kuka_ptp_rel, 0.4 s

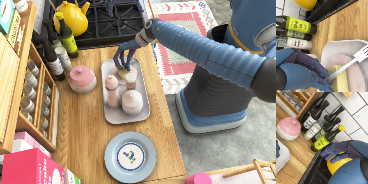R joints 110 25 -69 101 -111 103 -111, 718 5 1157, 0 0 -100, 100 0 0, 116, tips 15 -27 139, 23 111 142, 6 111 142, -11 111 137. L joints -44 142 57 116 66 -60 47, 745 164 968, 22 38 -90, -87 50 0, 10, tips 12 -29 144, 23 -47 140, 6 -62 142, -10 -62 137. Torso joints 233. Camera 800 808 1730, -9 -54 -83, -99 16 1

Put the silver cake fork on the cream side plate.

L: PTP_REL {A1 0.39, A2 1.45, A3 -0.20, A4 1.64, A5 -3.16, A6 -1.69, A7 0.29}
L: SET_index({index_x -0.7, index_y 1.0, index_z -0.3})
